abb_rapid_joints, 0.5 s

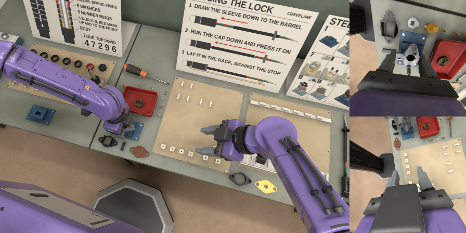R joints 169 39 -8 121 19 -61 -93, 398 -237 177, -4 64 -77, 100 7 0, 51. L joints 118 18 53 116 -57 -65 15, 389 41 44, 0 0 -100, 100 7 0, 60. Torso joints 707. Base. Camera 218 -217 787, 34 13 -93, 34 -94 0
T_ROB_R: MoveAbsJ [168.6,39.0,-7.8,121.3,18.8,-61.5,-92.9], vmax, fine, tool0;
T_ROB_R: g_MoveTo 50.7;
T_ROB_L: MoveAbsJ [117.7,18.3,52.5,115.6,-57.4,-64.6,15.4], vmax, fine, tool0;
T_ROB_L: g_MoveTo 59.5;
Set_torso [706.7];
Set_base [0.0,0.0,0.0];

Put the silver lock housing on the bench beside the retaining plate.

T_ROB_R: MoveAbsJ [166.8,41.9,-6.1,121.8,19.9,-60.3,-94.1], vmax, fine, tool0;
T_ROB_L: MoveAbsJ [120.2,19.7,53.5,116.5,-54.2,-65.7,15.6], vmax, fine, tool0;
T_ROB_L: g_MoveTo 49.6;
Set_base [0.1,0.1,0.0];
